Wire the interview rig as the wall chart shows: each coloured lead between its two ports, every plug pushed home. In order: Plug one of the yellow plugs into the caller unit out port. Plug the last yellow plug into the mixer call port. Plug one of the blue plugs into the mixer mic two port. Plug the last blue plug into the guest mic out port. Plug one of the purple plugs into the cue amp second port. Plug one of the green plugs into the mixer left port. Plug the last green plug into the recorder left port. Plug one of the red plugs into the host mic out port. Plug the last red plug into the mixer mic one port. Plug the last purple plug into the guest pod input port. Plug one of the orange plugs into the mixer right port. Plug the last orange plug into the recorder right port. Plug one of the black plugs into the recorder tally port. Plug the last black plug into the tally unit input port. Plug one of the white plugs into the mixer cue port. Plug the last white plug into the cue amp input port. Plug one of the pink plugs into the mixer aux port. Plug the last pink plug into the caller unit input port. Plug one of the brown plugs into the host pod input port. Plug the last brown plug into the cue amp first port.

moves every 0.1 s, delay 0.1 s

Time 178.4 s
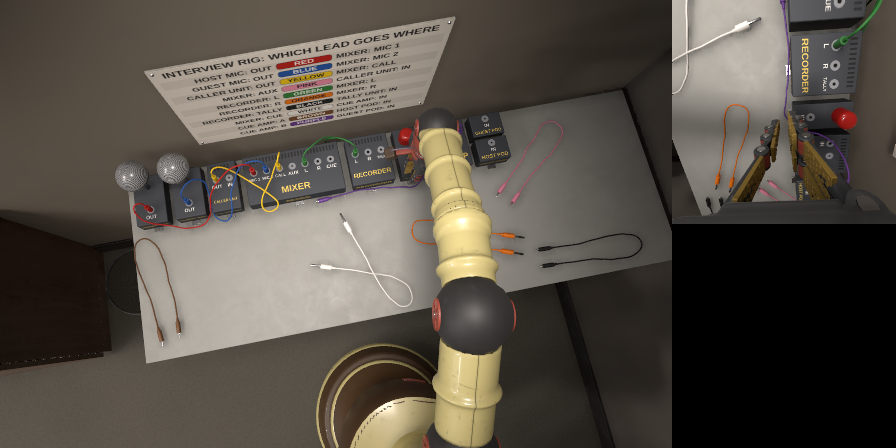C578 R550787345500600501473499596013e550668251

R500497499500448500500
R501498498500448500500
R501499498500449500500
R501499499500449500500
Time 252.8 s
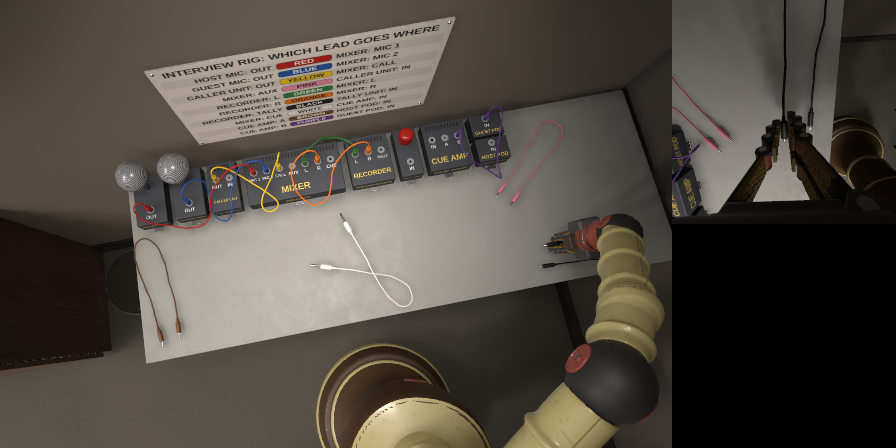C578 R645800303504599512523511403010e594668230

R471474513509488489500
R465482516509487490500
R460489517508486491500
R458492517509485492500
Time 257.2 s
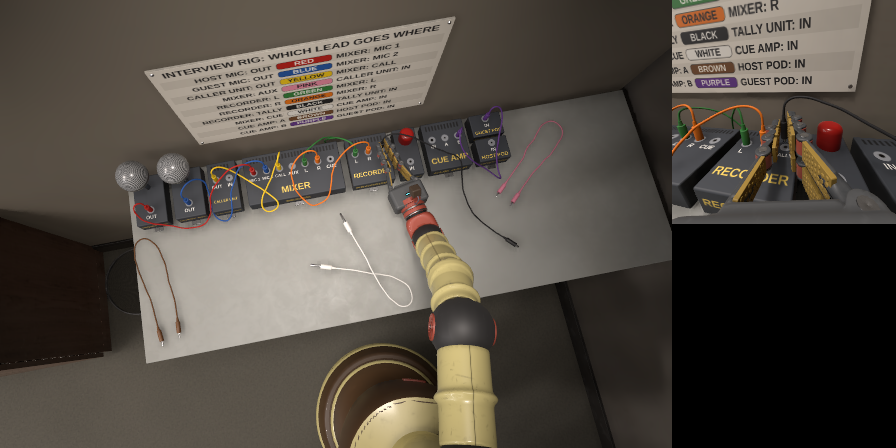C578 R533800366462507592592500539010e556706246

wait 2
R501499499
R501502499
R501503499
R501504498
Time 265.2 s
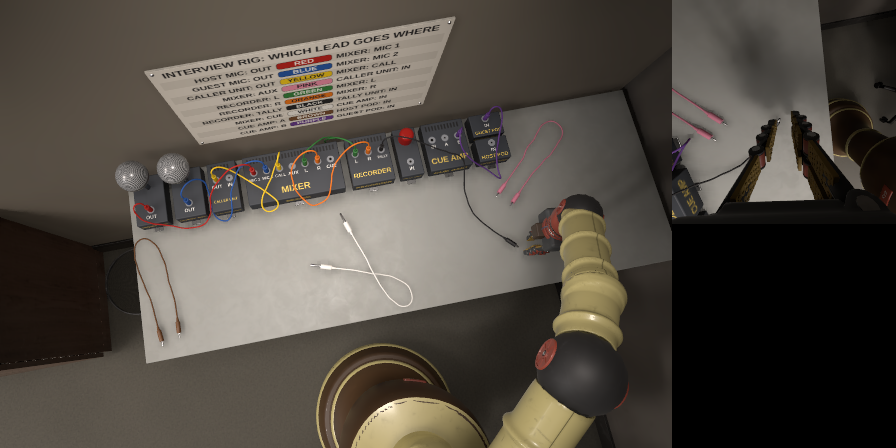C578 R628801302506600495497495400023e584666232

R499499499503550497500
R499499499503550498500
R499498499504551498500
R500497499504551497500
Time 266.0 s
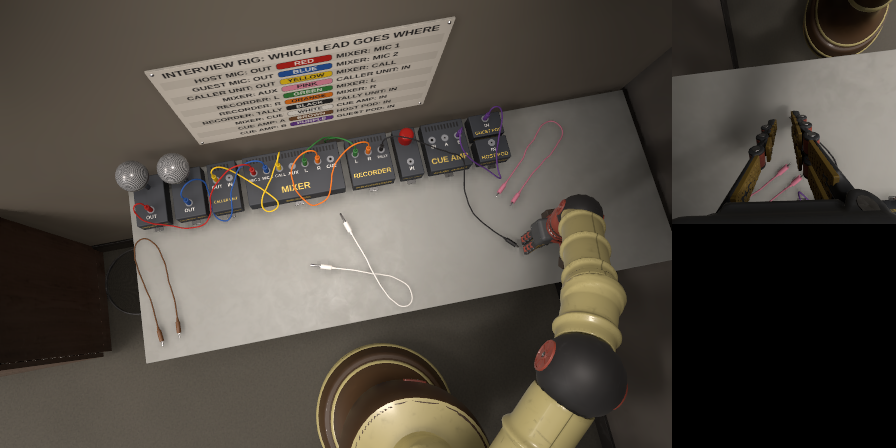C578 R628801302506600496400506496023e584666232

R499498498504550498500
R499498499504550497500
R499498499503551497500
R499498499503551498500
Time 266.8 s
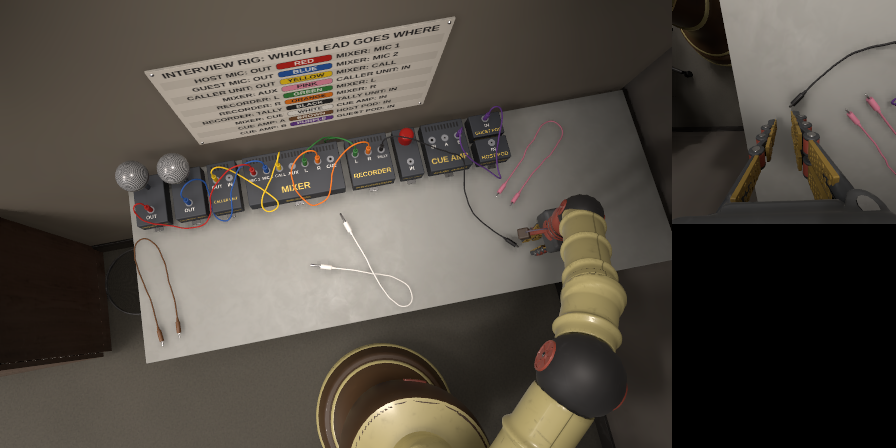C578 R629801301507600496491505599023e584667232

R499497499503545498500
R499497500503538499500
R499498500502526499500
R499499499501514499500
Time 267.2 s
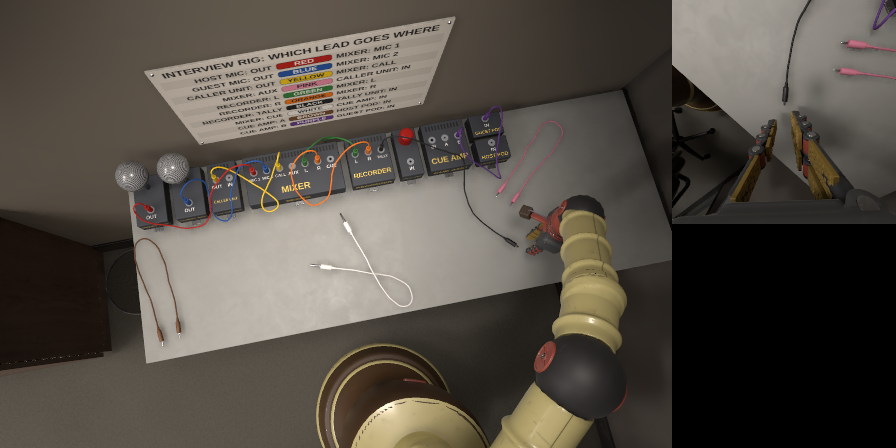C578 R628801302507600496550500586023e584667232

hold
R499498499500501500500
hold
hold
hold
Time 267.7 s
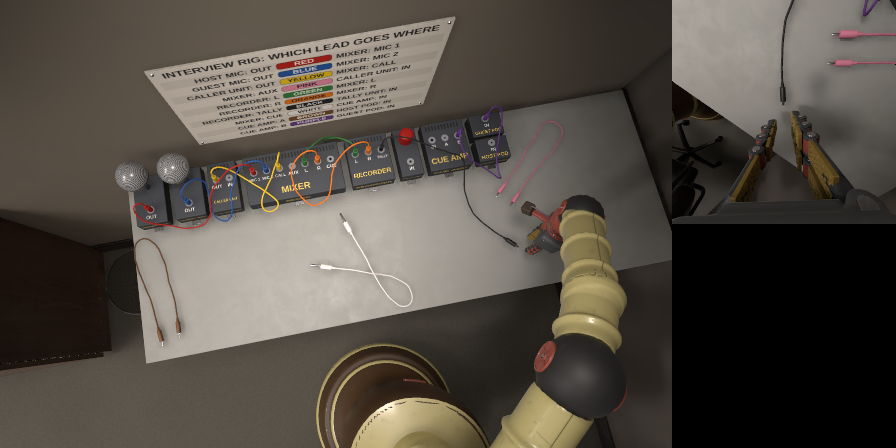C578 R629801302507600496557500582024e584667232

hold
R498498499
R497498499
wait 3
R493505504
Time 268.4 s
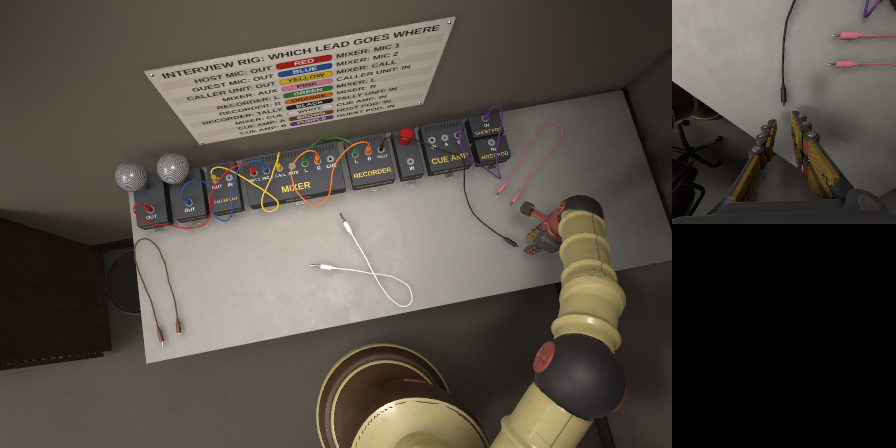C578 R628801301507600496557500582023e584667232

R486512508
R482519511
R483521511
R486522508
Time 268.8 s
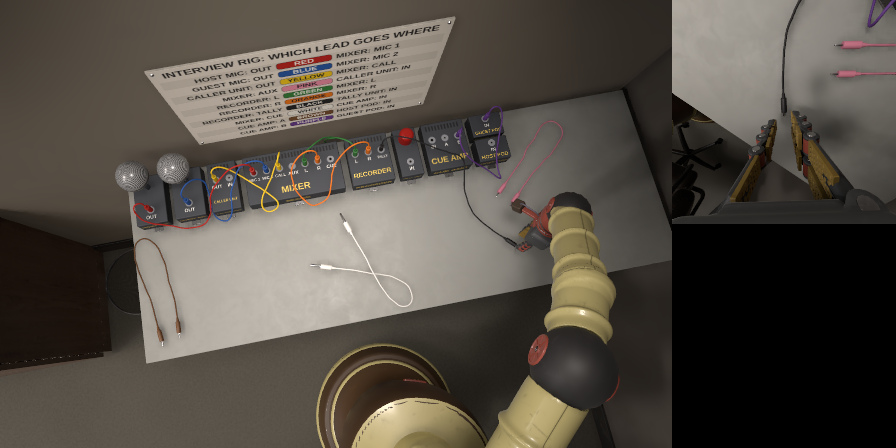C578 R622807305507600495557500582023e582671237

R491519505
R494516503
R497513501
R499510499
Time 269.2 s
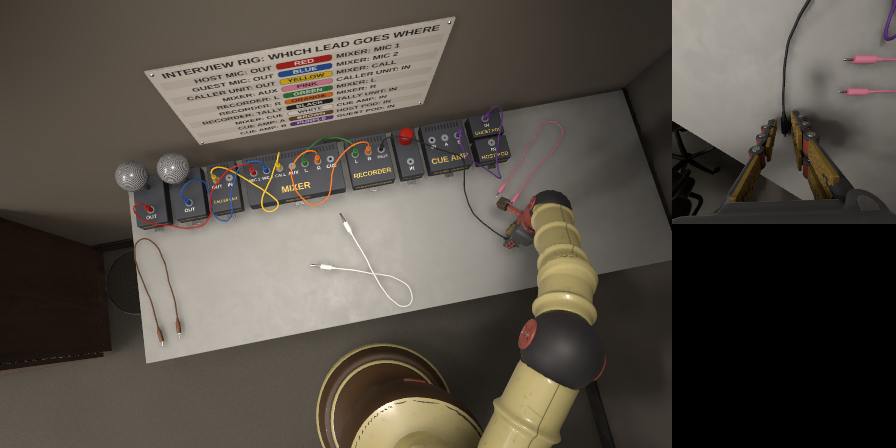C578 R619815308507600495557500582023e582675240

R500505499
hold
hold
R499501499
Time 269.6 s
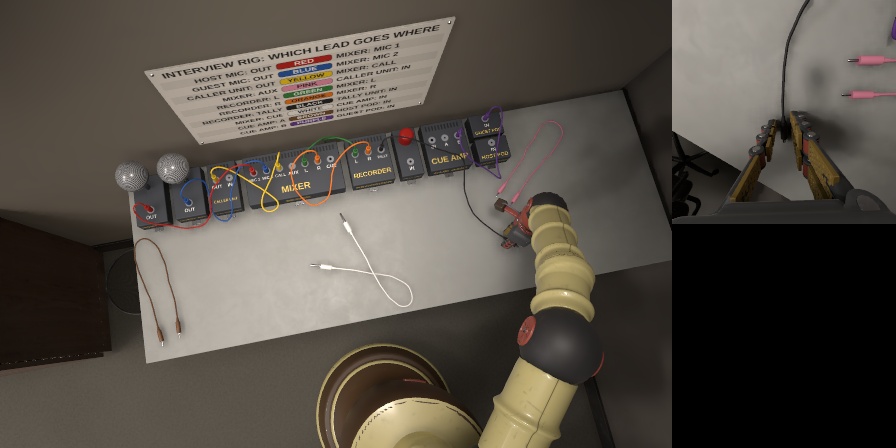C578 R619818308507600496557499582023e583676241

R499501499500500500476
hold
hold
hold
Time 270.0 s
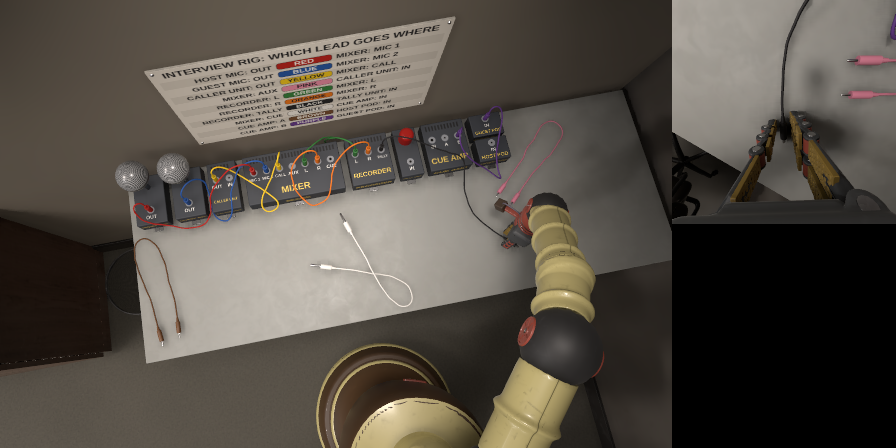C578 R619818308507600497557499582023e583676241

hold
R498500497499500500500
hold
hold
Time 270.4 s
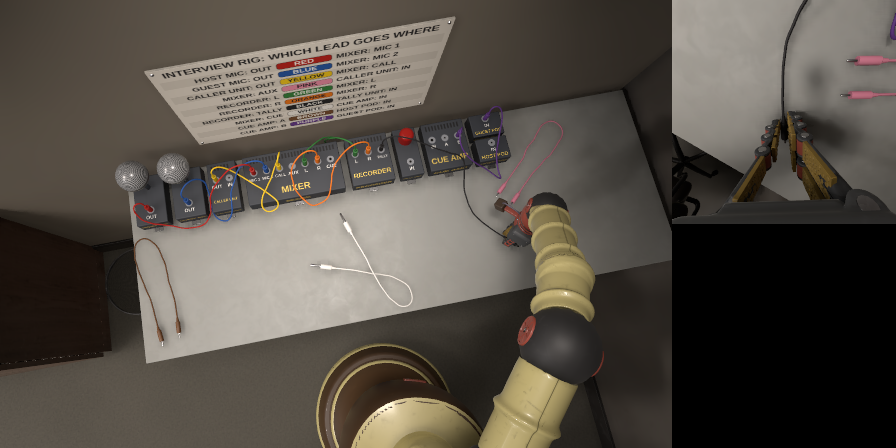C578 R619818308507600496557499582011e583676241

R499500498
hold
hold
hold
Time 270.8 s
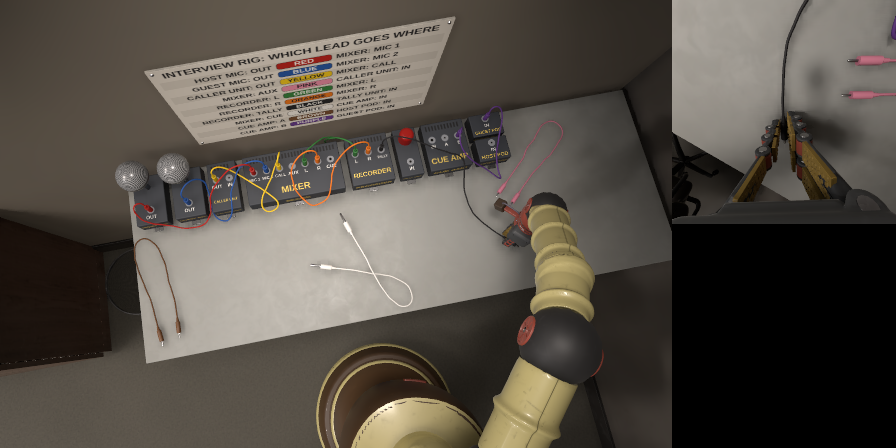C578 R619818308507600496557499582010e583677241

R499487498501502502500
R498474498503504504500
R499463500507507508500
R498461500509509512500
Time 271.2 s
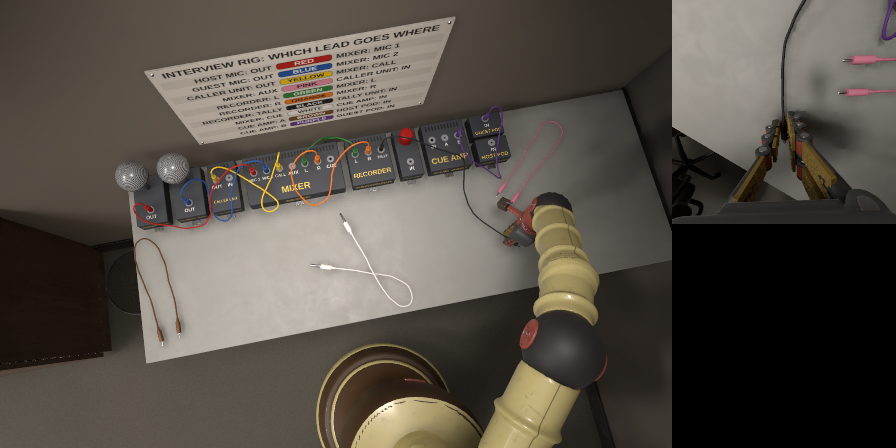C578 R619813308504600498560499580010e583673238

R498461500510509514500
R494463500511509514500
R483469498511508515500
R470476494510506516500
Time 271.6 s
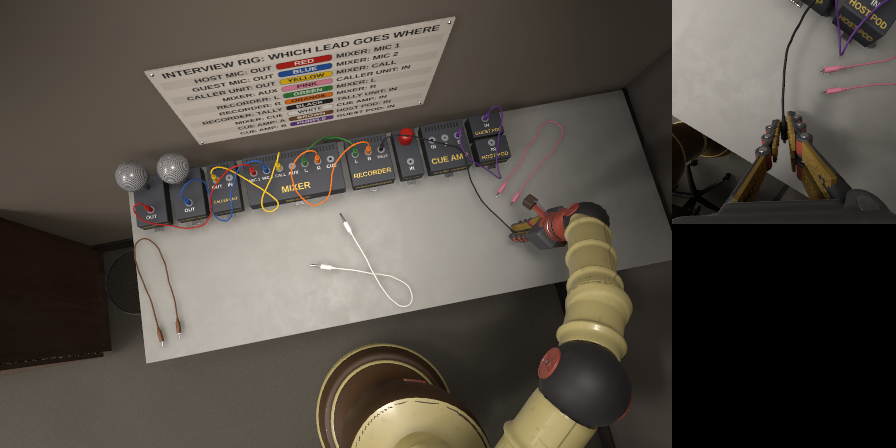C578 R618798308487598513570500572010e585664228

R463483493510506517500
R460486493510506518500
R459489492509506518500
R460490492510506517500
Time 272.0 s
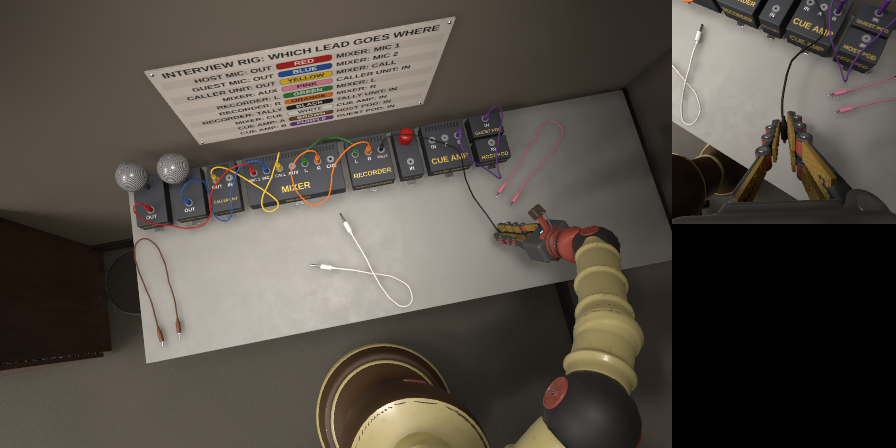C578 R603790306466590528575508565010e583660219

R459491492510506516500
R458491493511507516500
R456491495511508515500
R454492497512508515500
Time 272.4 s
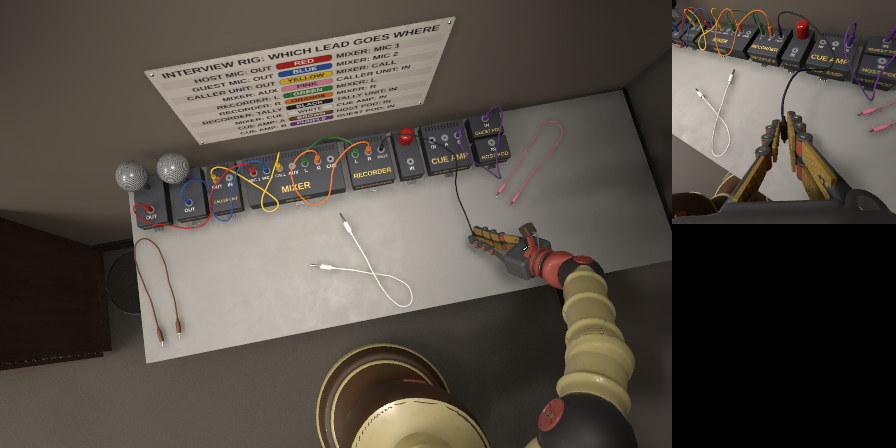C578 R586786302450575544579517560010e580659213

R452492502514507514500
R452492510515507512500
R460493524516508509500
R470495537517509507500
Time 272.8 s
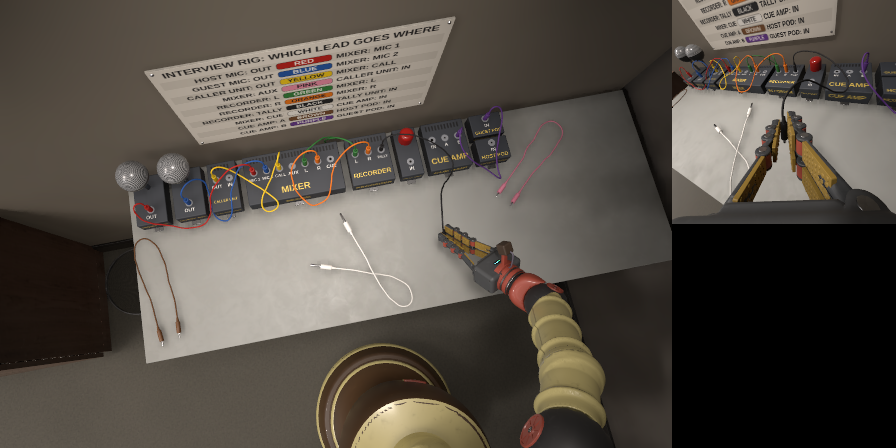C578 R567783304444554562581522554010e574661209

R482498546517510505500
R491501550517511502500
R494503551516513501500
R493505551516514500500
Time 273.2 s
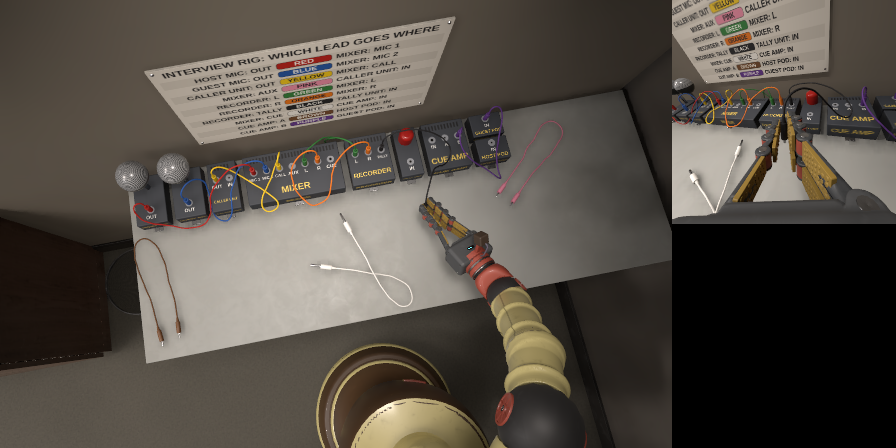C578 R557783323450533580586516548010e571671217

R492507551515515498500
R492511550514515497500
R492513543512515496500
R494516535509513496500
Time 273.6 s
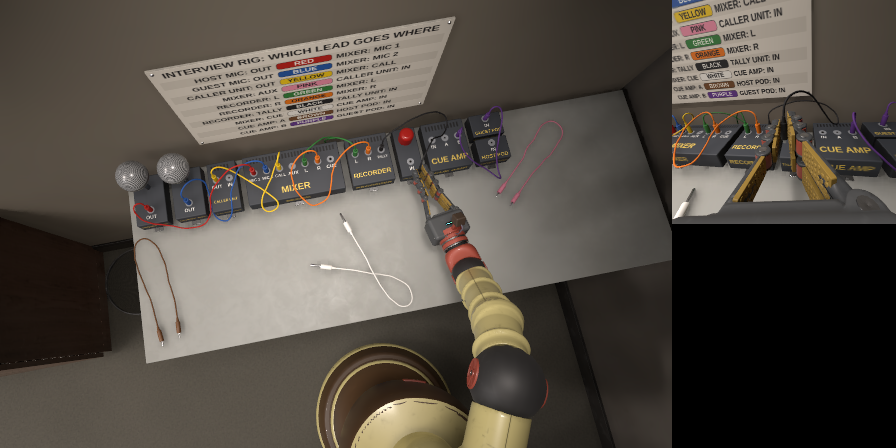C578 R553788348470513594595505530010e562690232

R496519523505509498500
R498522513502505499500
R500518505
R500512501
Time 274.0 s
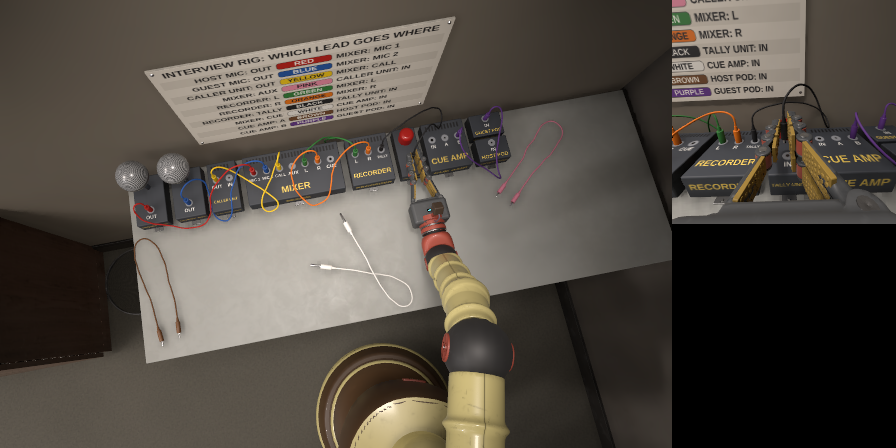C578 R552795357481508598598500520010e559699238

R500505499
R500501499
hold
Re500508496
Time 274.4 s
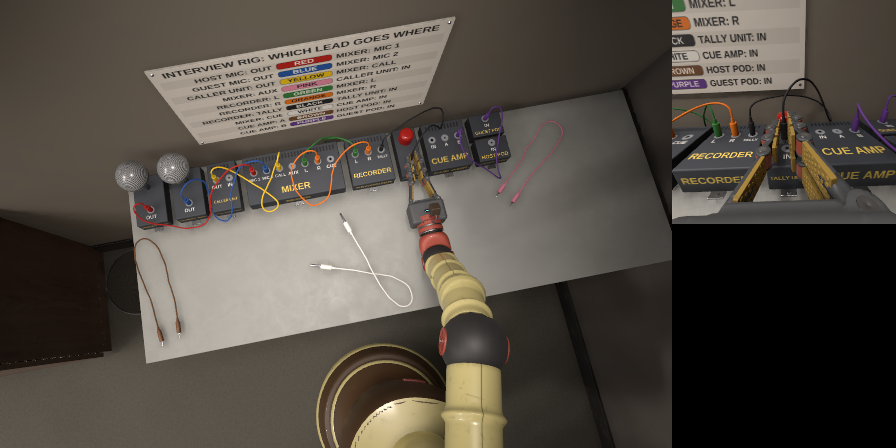C578 R552799357481507598598500519010e559702240

Re500508496
hold
hold
hold
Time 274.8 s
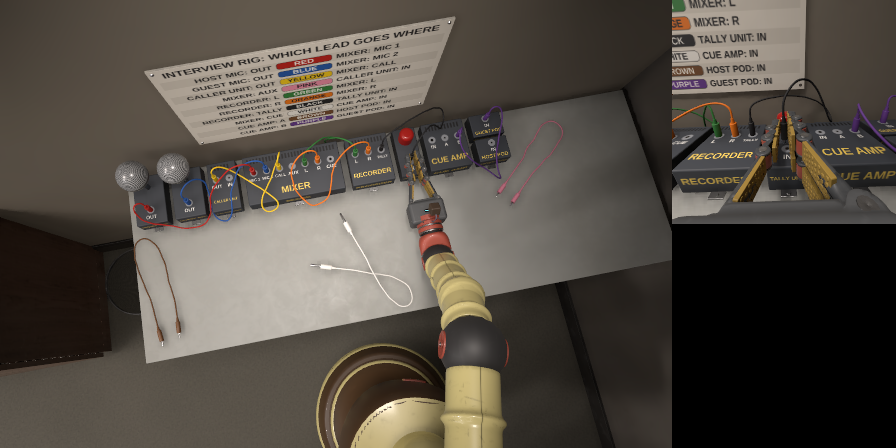C578 R552799358481507598598500519010e559703239

hold
R502498499
hold
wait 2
R501500498
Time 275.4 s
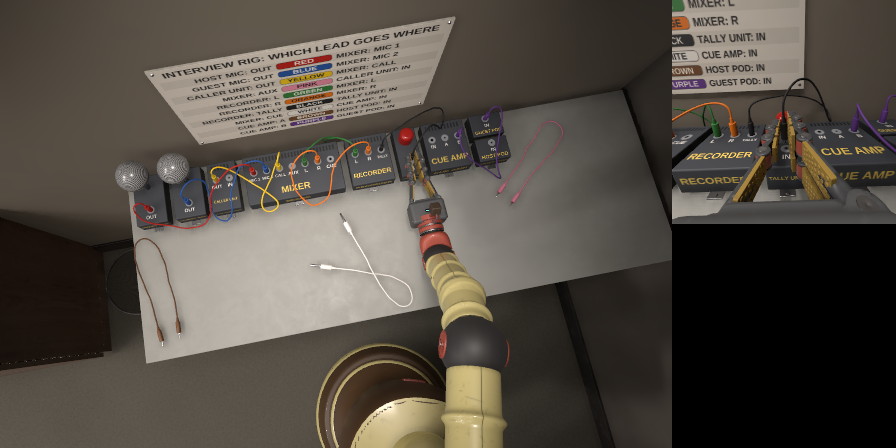C578 R552799358481508598598500519010e559703239

R501502498
R501504499
R501504499
R501504498
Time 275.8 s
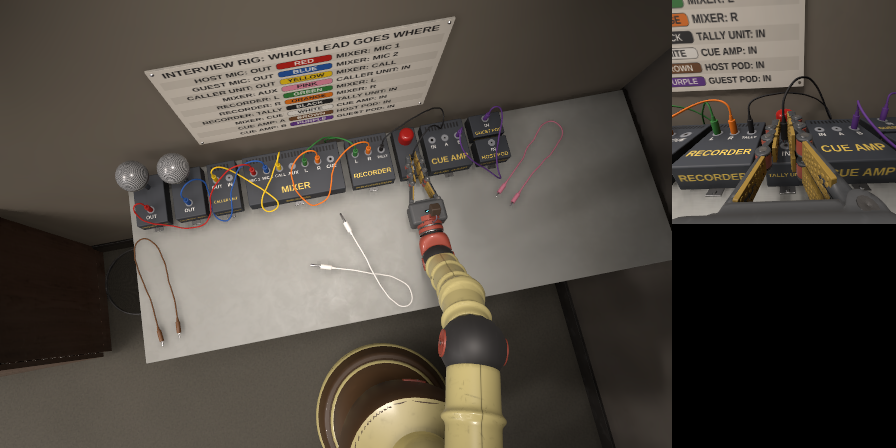C578 R552801357481508598598500519010e559704239

R501504498
R501504497
R501505497
R500507496498500500500
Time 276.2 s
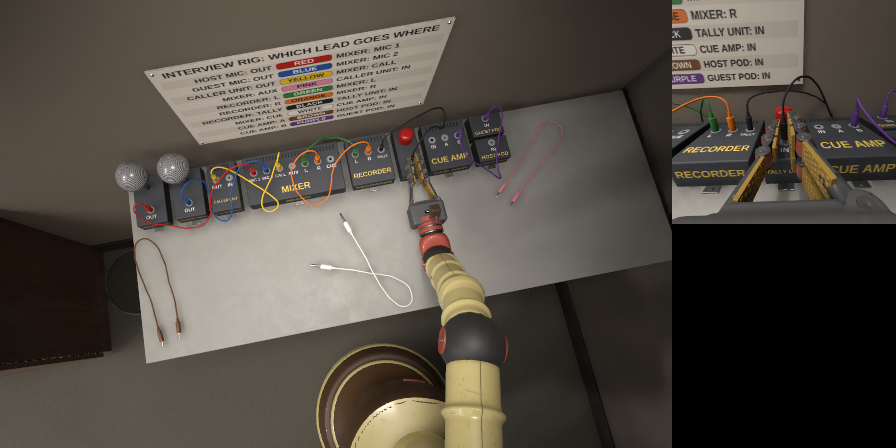C578 R552803357481506598598500519010e559706240

R500508495
R500509495
R500511495
R500511495
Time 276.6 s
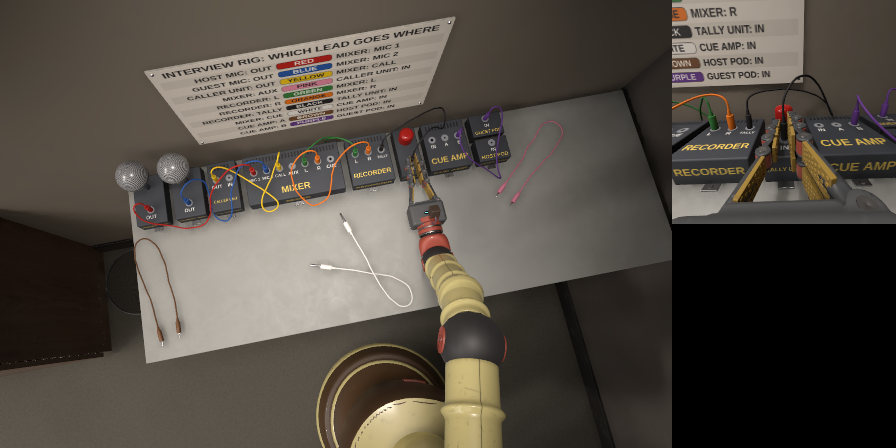C578 R552804357481506598598500519010e559707241

hold
hold
R500503496
R500498497
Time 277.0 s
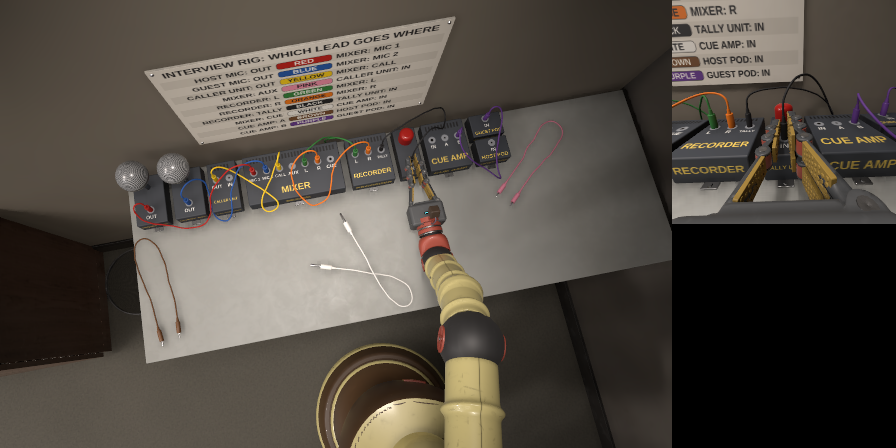C578 R552804357481506598598500519010e559708241

R500497497
hold
hold
R501497498500500500500
hold
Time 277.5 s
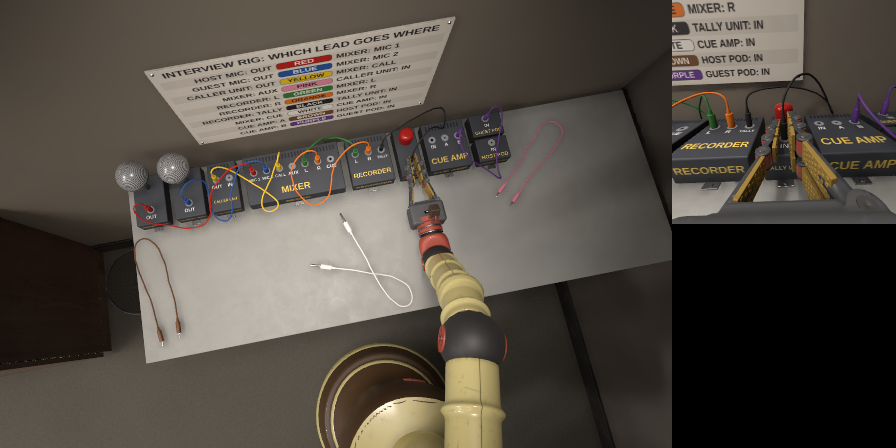C578 R552804358481508598598500519010e559706241

hold
hold
R501497498500500500514
R501497498500500500510
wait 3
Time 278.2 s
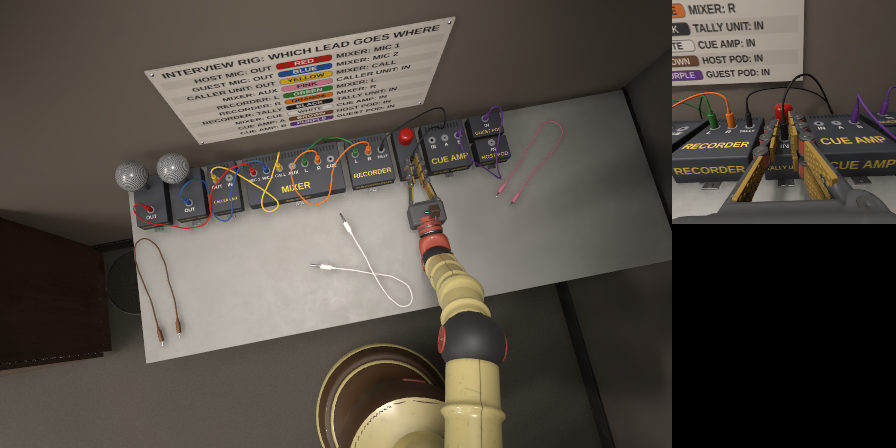C578 R553804357481508598598500519019e559706241

hold
hold
R500498499
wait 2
R503494484
